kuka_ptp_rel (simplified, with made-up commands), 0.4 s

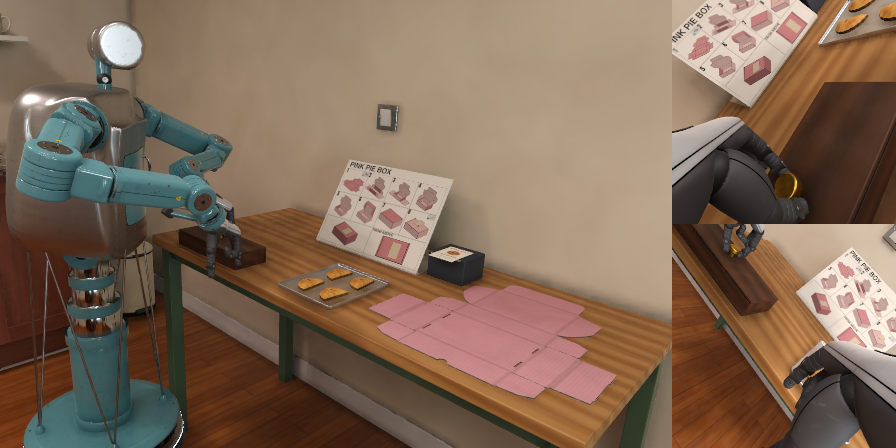R joints 59 82 -70 118 92 -41 -26, 410 -301 103, 0 0 -100, 58 82 0, 53, tips 15 0 124, 15 93 126, 7 43 74. L joints 72 27 -101 132 26 -108 119, 360 92 64, -2 -2 -100, -96 -28 2, 10, tips 15 -29 124, 15 -63 125, 7 -45 63. Torso joints 289. Base. Camera 532 -1520 562, 11 96 -28, 99 -10 4

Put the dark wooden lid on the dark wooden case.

R: PTP_REL {A1 0.01, A2 -0.03, A3 0.01, A4 -0.06, A5 0.06, A6 -0.03, A7 -0.05}
R: GRIP(53.4)
L: PTP_REL {A1 -0.23, A2 -0.04, A3 -0.22, A4 -0.29, A5 -0.34, A6 0.23, A7 0.01}
L: GRIP(15.9)
L: SET_thumb({thumb_x -1.1, thumb_y 14.7, thumb_z 3.4})
L: SET_index({index_x -1.2, index_y -13.6, index_z 3.5})
